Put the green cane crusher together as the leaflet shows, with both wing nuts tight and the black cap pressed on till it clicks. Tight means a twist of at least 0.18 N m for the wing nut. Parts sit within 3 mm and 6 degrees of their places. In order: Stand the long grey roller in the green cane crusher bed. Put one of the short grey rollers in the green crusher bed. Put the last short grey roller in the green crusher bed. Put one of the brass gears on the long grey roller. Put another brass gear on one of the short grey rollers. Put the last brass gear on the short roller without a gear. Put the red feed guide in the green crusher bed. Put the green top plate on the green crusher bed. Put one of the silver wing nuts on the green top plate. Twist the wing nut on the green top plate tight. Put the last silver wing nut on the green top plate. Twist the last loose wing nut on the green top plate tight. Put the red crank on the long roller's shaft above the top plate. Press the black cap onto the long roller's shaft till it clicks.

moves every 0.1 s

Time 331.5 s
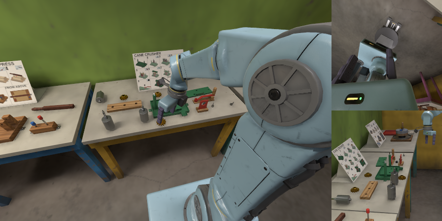C545 R505602347484599499563511577072e534519276

hold
B503500505
B509500518
B517500535
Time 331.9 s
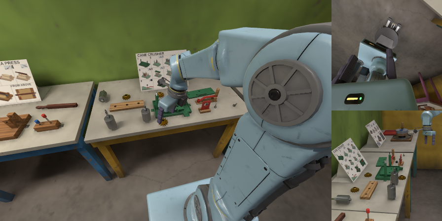C545 R505602348484599499563511577072e534519276

B525499550
B531498560
B533497565
B532496564
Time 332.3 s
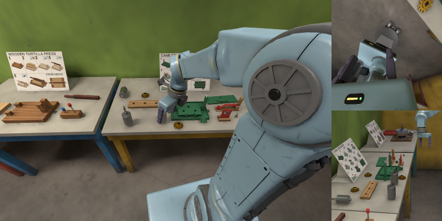C545 R505602347485599499563511577072e534519275

B528495557
B523494546
B512496530
B503499513
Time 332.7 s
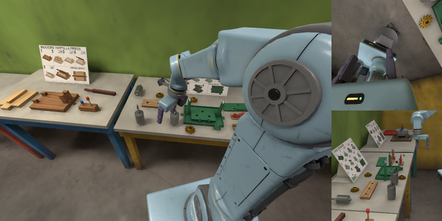C545 R505602347485599499563511577072e534519276

hold
hold
hold
hold
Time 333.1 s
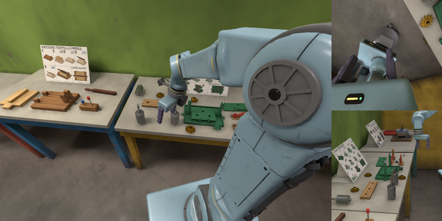C545 R505602348485599499563511577072e534519277

R494504507502501502500
R487509515505502503500
R479516526508504505500
R474521533511506508500
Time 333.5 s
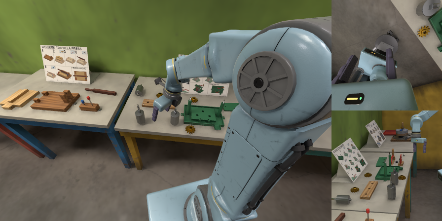C545 R498607356479597508566508575072e533519282

R470524537512506509500
R468524538513506509500
R468524539514506509500
R468525540514506510500
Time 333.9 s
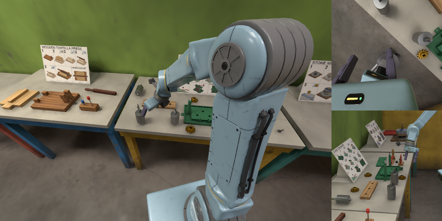C545 R484618373468590529572503569072e529522297

R468525540513506510500
R470524539513506509500
R473521534512505508500
R477517529510505507500
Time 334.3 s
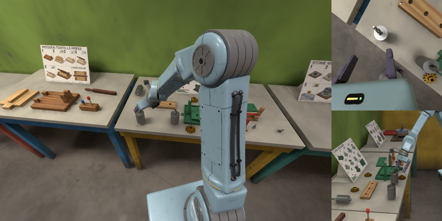C545 R472628389461579547577501563072e526530315

R484512522508504505500
R489508514506502504500
R495503507
hold
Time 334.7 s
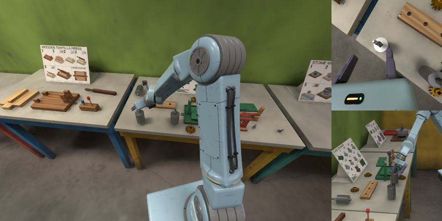C545 R468631394459574553579500561072e526534324

hold
hold
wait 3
R498509503
R497518507
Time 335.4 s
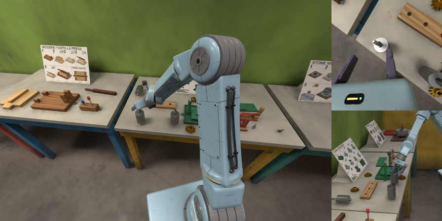C545 R468632395459574553579500561072e526535325

R496527510
R497530509
R498525507e495516519
R499516506e495510511
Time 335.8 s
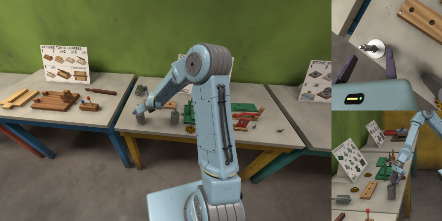C545 R467644398459574553579500561072e525543335

Re498505506
R501502501
hold
hold
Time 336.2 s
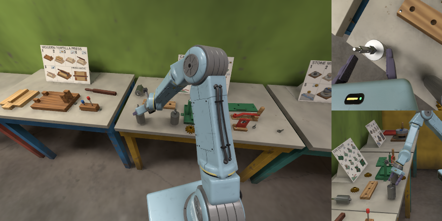C545 R467646399459574553579500561072e525544337

hold
R498509503500501500500
R496519506
R494525506500501499500
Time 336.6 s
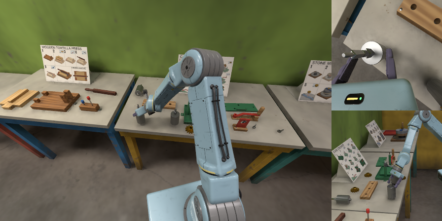C545 R466651401460574553580500560072e524547340

R492524505500501500494
R491518503500501500500
R493511500
hold
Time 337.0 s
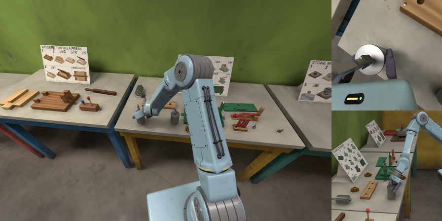C545 R462658402461574554581500559066e520553345

R499501500
R500501500500500500460
R500500500500500500460
R500500500500500500460
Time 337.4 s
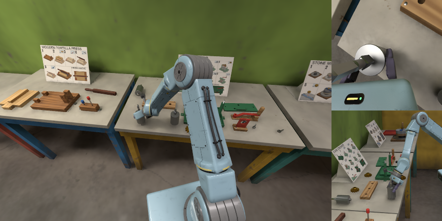C545 R462658402461574554581500559056e520554345

R500500500500500500490
R500500500500500500490
R500500500500500500490
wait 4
R501490500
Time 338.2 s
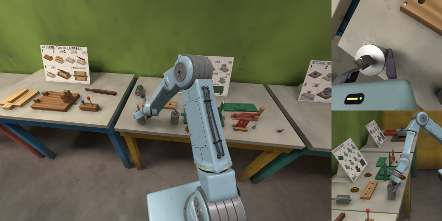C545 R462658402461575554581500559055e520554345

R502480500
R504470498
R509466494500502501500
R523468486500504501500
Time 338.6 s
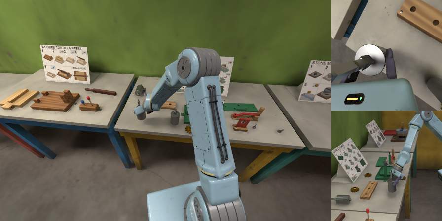C545 R466646400462574555582499558055e521546337

R536472479500505500500
R542478475500506500500
R541482473500507501500
R543484474500508501500
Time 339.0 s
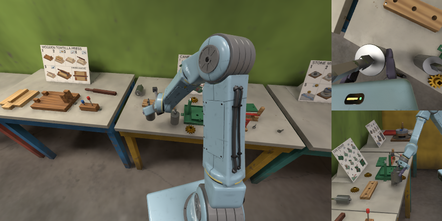C545 R484637388467574558587500550055e532535324

R546485476500510500500
R548487481500513500500
R551489487500517500500
R555492493500522501500
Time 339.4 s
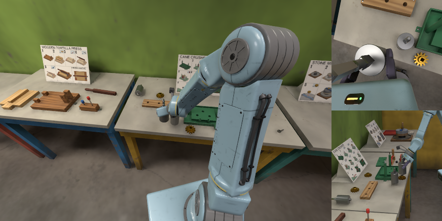C545 R505632381481574564596499529055e539527310

R556495498500525501500
R555498502500525500500
R554500505500525500500
R554500511500525501500
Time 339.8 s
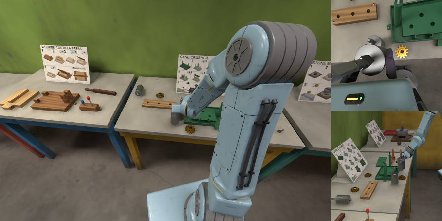C545 R529632382506574567600499492055e539525306

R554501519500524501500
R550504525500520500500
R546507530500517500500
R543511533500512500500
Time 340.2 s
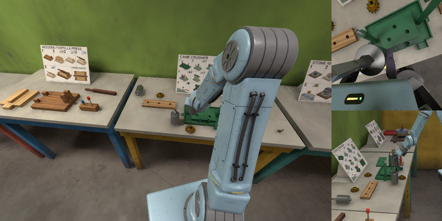C545 R551634393524575562593499464055e541528313

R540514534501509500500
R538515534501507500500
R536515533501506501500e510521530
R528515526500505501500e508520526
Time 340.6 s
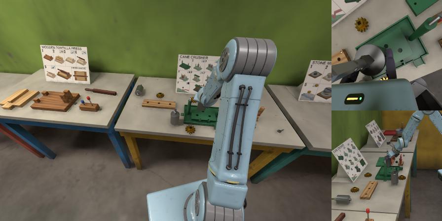C545 R567642407530575559589500455055e546537327

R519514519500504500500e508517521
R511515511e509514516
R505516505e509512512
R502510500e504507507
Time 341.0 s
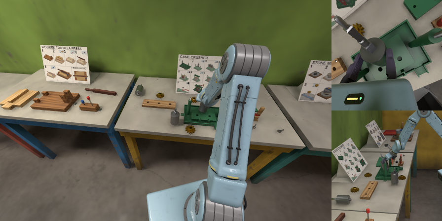C545 R571648412532575559588500452047e550543334

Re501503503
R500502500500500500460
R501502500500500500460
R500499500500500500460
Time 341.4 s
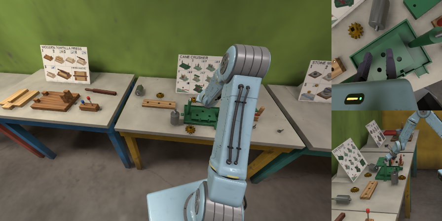C545 R571648412532575559588500452028e551543335

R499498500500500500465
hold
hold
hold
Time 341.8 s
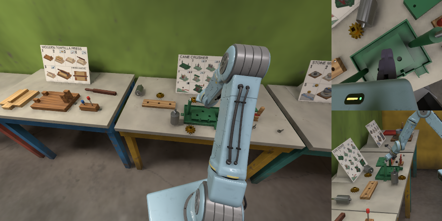C545 R571648412532574559588500452000e550543335

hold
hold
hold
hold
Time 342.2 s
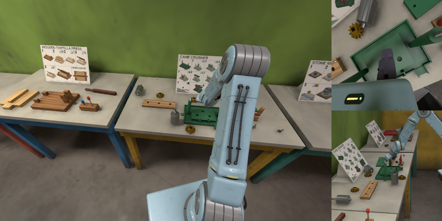C545 R571648412532574559588500452000e550543335

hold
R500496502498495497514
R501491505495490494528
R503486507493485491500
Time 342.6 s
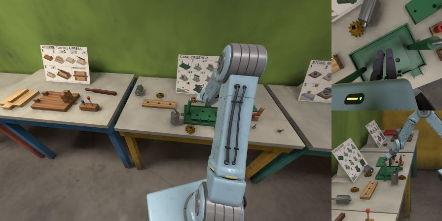C545 R571645413530576558592492462014e548542334

R504482509491481489539
R505480510490479488500
R503479511490478487500
R504481510490477486520
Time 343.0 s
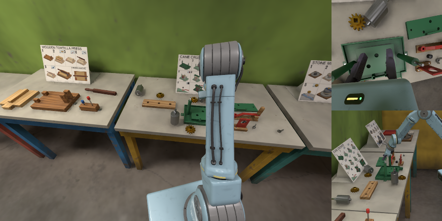C545 R573637417526579556596471496049e534542334

R504484510489477486500
R504487509489476486519
R502490508490474486500
R503491506490474487500
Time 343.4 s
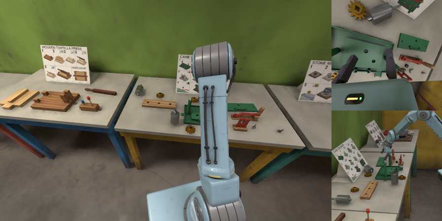C545 R574631421523582552581455537072e530543335

R502493506490474487500
R501497505491474487500
R501499505491474488500
R502499505491474488500
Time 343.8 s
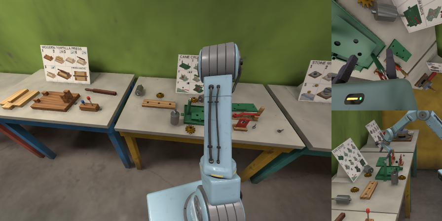C545 R575630423519586548549450571072e534543336

R502500504491473488500
R502500503491473489500
R502500504492473489500
R501501504493473490500
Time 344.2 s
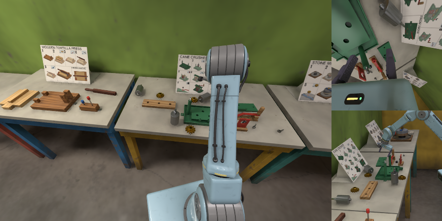C545 R576630425515589543507455589072e540544337

R501501503494472490500
R502501504494471491500
R501501504494471491500
R501501504494472491500e519503501
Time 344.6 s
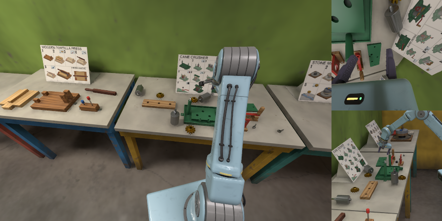C545 R576630426509591540462466586072e547545338

R501500503495472491500e519504501
R502500503496471491500
R501500504496471492500
R501500504496471492500
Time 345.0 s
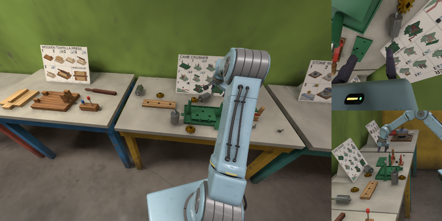C545 R577630428504593537425479562072e555547338

R501501504496471492500
R501500503497470493500
R501499503497470493500
R501500503497471493500
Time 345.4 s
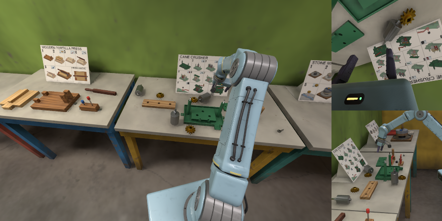C545 R577630429499595532403491523072e561550339

R500500504498470494500
R502500504498470494500
R502501503498470494500
R500501504499470494500
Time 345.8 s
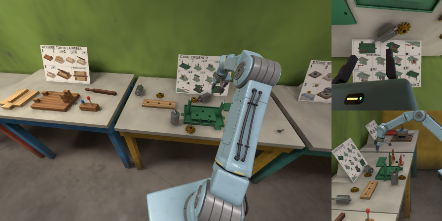C545 R578630431494596528403501477072e567554340

R502501504500470495500
R501500504501470496500
R500500504502469496500
R500500504502469496500
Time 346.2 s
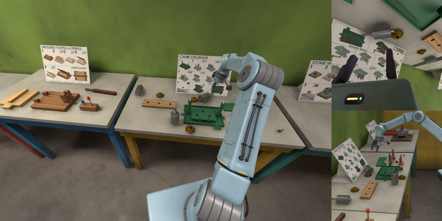C545 R578630433488596525424508436072e572558342

R501501504502470496500
R502504504502470497500
R502507505502469497500
R502511506503470497500
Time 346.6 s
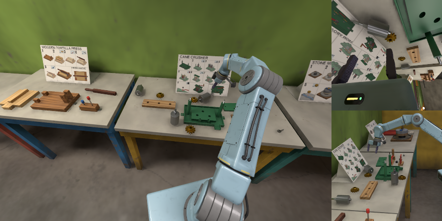C545 R579632435483596521462513409072e577565344

R502515507504470497500
R504520509504470497500
R503525512504470497500
R503529512505470498500
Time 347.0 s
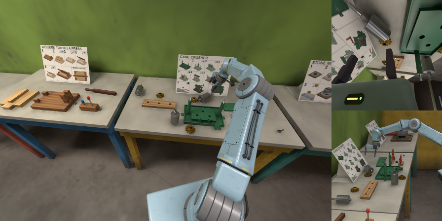C545 R580642439478596518507520402072e581576350

R505532511505470499500
R506532510505471499500
R504529510505475499500
R503522508504480499500
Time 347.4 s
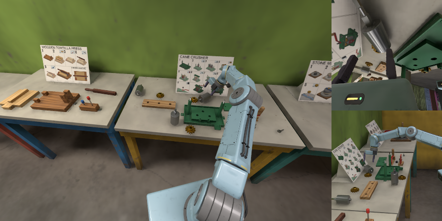C545 R583655444472595515545526415072e582592356

R502516506503486499500
R501509503502492499500
R501503501
hold
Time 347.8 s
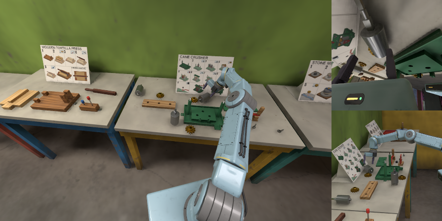C545 R583658445472595514554528421072e581599358

hold
hold
R500500500
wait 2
R498509500499500500500
R496519501
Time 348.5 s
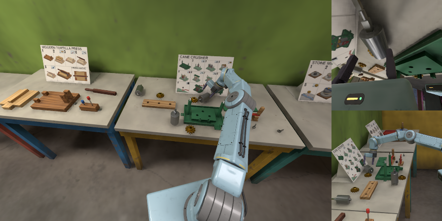C545 R582661445472595513554527420072e581600359

R495525502499499499500
R494524501499500499494
R494519502499500500500
R495512503
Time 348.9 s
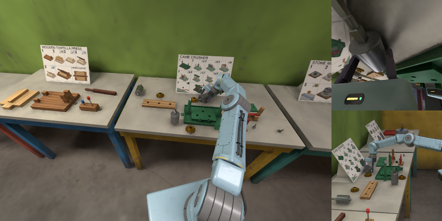C545 R580670446472595512555525420066e579606361

R497506503
hold
hold
R500500500500500500460
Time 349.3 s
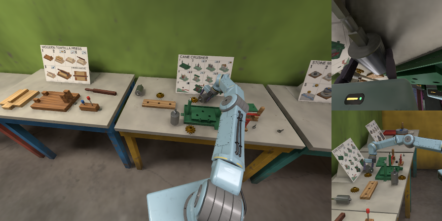C545 R580671446472595512555526420066e578608362

R500500500500500500460
R500500500500500500460
R500500500500500500460
R500500500500500499490
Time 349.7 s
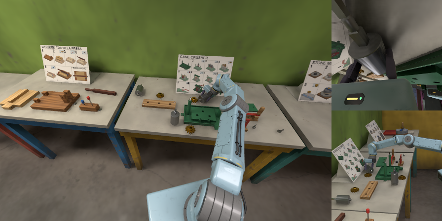C545 R580671446472595512555526420055e578608362

R500500500500500499490
R500500500500500500490
hold
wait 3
R500491501
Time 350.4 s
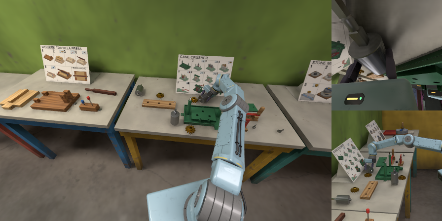C545 R580671446473596511555525420055e578607362

R501480501
R500469498502499500500
R500463492504498499500
R499467486506498499500
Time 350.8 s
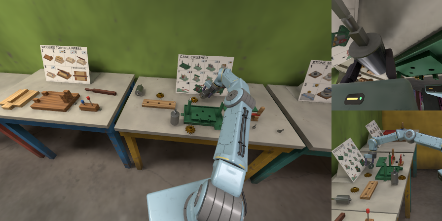C545 R579659444474596514557527422055e579598359

R497474482507497499500e524455473
R497479480507496499500e522462473
R496479480509495498500e520463471
R495479478512494497500e518461467
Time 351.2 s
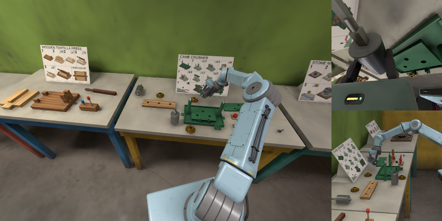C545 R577650436476594524563534430055e588580347

R494480476515493496500
R494482476518491495500
R494486479520489495500
R495490483521489494500
